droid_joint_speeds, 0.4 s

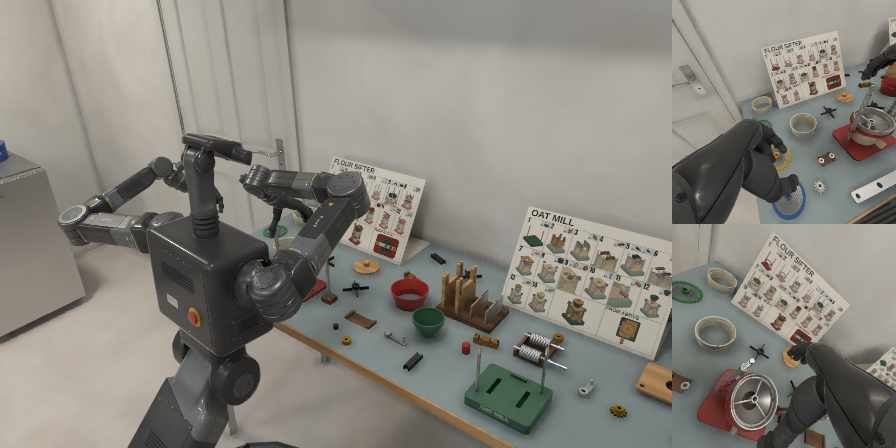R joints 114 -7 -89 98 -105 96 -75, 378 147 211, -2 -1 -100, 100 -3 -2, 96, tips 15 -21 118, 21 115 119, 4 115 120, -12 116 117, -29 113 96. L joints 103 117 -83 117 117 -67 8, 296 441 212, 0 -47 -88, -100 0 0, 21, tips 15 -22 124, 16 -73 125, 6 -43 75, -10 -40 66, -22 -39 60. Torso joints 258. Base. Camera -560 -1044 991, 61 64 -46, 70 -71 -6

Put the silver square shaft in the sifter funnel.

[0.39, 0.26, -0.03, 0.11, 0.37, -0.17, -0.15, 0.00, 0.000, 0.000, 0.000, 0.000, 0.000, 0.000, 0.000, 0.000, 0.000, 0.000, 0.000, 0.000, 0.000, 0.000, 0.000, -0.01, 0.00, -0.02, 0.01, -0.01, 0.02, 0.00, 0.78, 0.000, 0.000, 0.000, 0.000, 0.000, 0.000, 0.000, 0.000, 0.000, 0.000, 0.000, 0.000, 0.000, 0.000, 0.000, 0.007, 0.000, 0.000, 0.000]
